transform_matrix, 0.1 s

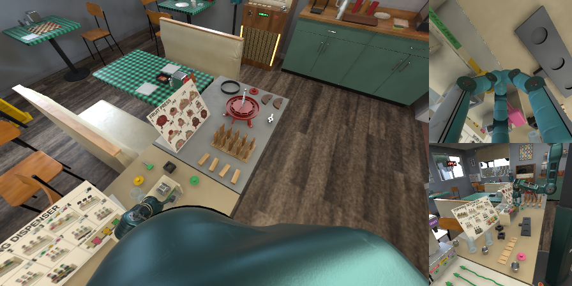R 331 126 152, -2 -2 -100, -88 47 0, 0, tips 0 -5 153, 6 3 153, -6 3 152. Base. Head -25 55. Camera 94 -31 923, 52 -24 -82, -42 -91 0
matrix: -0.470 -0.882 -0.015 0.331 -0.882 0.471 -0.021 0.126 0.026 0.003 -1.000 0.152; gripper: 0.000; thumb: 0.000 -0.005 0.153; index: 0.006 0.003 0.153; middle: -0.006 0.003 0.152
base: 0.000 0.000 0.000
head: -0.438 0.959

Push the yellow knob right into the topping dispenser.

matrix: -0.471 -0.882 -0.011 0.336 -0.882 0.471 -0.019 0.130 0.022 0.001 -1.000 0.152; gripper: 0.047; thumb: 0.000 0.028 0.127; index: -0.032 -0.019 0.113; middle: 0.030 -0.017 0.114
